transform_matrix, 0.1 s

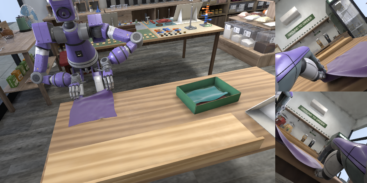R 467 -24 12, 80 0 -59, 59 1 80, 25, tips 15 27 124, 21 67 125, 4 67 125, -13 67 122. L 490 192 57, 60 0 -80, -80 0 -60, 0, tips 14 -41 125, 22 -51 126, 3 -50 125, -13 -47 122. Base. Camera 1449 221 658, -81 14 -57, 22 97 -7
right matrix: -0.004 0.594 0.805 0.467 1.000 0.007 0.000 -0.024 -0.005 0.805 -0.594 0.012; gripper: 0.025; thumb: 0.015 0.027 0.124; index: 0.021 0.067 0.125; middle: 0.004 0.067 0.125; ring: -0.013 0.067 0.122
left matrix: 0.001 -0.796 0.605 0.490 -1.000 -0.002 -0.001 0.192 0.002 -0.605 -0.796 0.057; gripper: 0.000; thumb: 0.014 -0.041 0.125; index: 0.022 -0.051 0.126; middle: 0.003 -0.050 0.125; ring: -0.013 -0.047 0.122
base: 0.000 0.000 0.000

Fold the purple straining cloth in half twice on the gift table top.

right matrix: -0.004 0.603 0.797 0.466 1.000 0.007 0.000 -0.024 -0.006 0.797 -0.603 0.012; gripper: 0.016; thumb: 0.015 0.031 0.124; index: 0.021 0.063 0.125; middle: 0.004 0.062 0.125; ring: -0.013 0.063 0.122
left thumb: 0.017 -0.061 0.117; index: 0.020 -0.039 0.121; middle: 0.004 -0.045 0.122
